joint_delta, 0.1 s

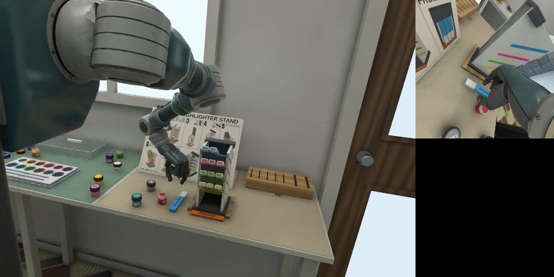R joints 76 8 -117 63 77 -93 155, 541 -78 78, -7 1 -100, -7 -100 0, 18, tips 15 24 124, 15 70 126, 6 44 74, -10 40 66, -21 39 60. Torso joints 838. Base. Camera -306 -369 542, 93 20 -32, 24 -97 8

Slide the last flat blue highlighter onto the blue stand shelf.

R500501500501499501504499t500500500i501500499m499500500r499500500l500500500 B500500500
